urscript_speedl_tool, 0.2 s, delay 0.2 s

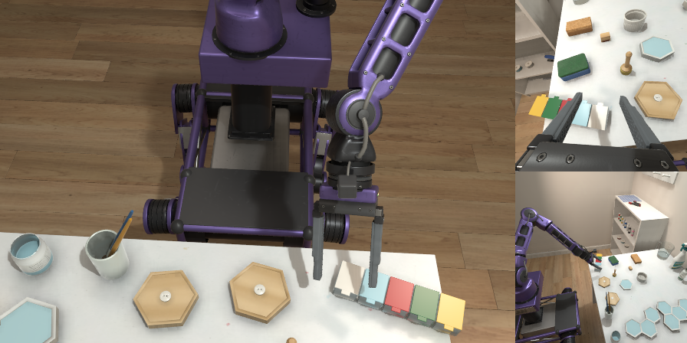R 134 683 325, -2 73 -68, -95 20 24, 71. Camera 763, 0 80 61, 100 0 0

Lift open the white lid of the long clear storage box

speedl(in_tool([-0.008, -0.009, 0.010, 0.04, -0.05, -0.02]), a=5)
rq_move(19)
